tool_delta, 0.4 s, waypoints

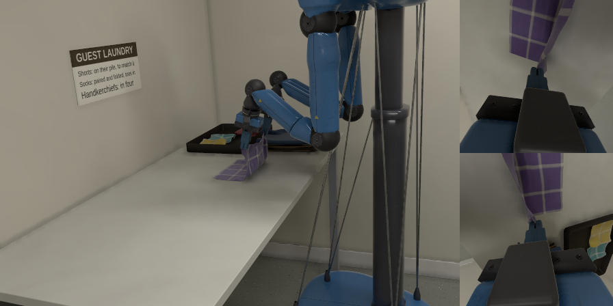R 110 466 1990, -31 95 -2, -89 -28 36, 2. L 20 463 1773, -23 96 17, 89 28 -36, 2. Base. Camera 601, -2 27 96, 100 8 0

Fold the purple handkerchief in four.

R492532536516500502498 L501465538484501499498 B500500500
